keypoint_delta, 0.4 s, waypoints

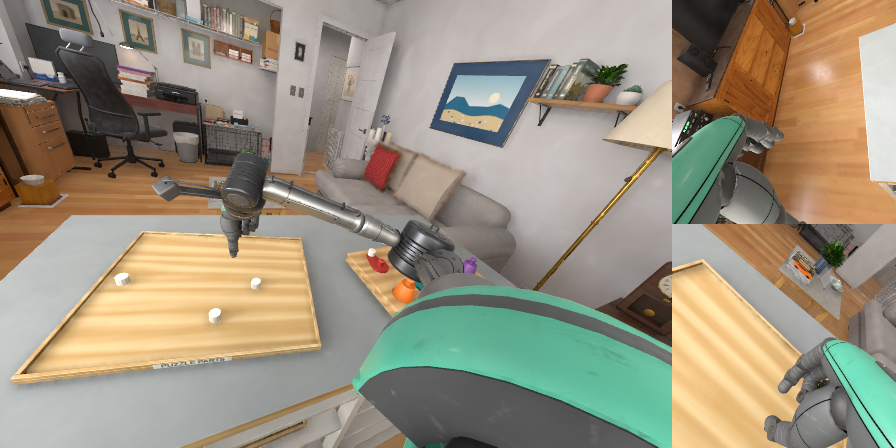R -163 324 411, 0 100 0, -40 0 92, 15, tips 15 26 124, 15 68 125, 6 44 74, -10 40 66, -21 39 60. L -392 30 -84, 0 100 0, 81 0 -58, 96, tips 15 12 123, 21 -106 124, 4 -106 125, -13 -107 122, -28 -104 102. Base. Head -55 20. Camera 416, 10 47 87, 98 -21 0

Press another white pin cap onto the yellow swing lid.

R355514445498500504498500494t499500500i500500500m500500500r500500499l500500500 L500500500500500500500501500 B500500500
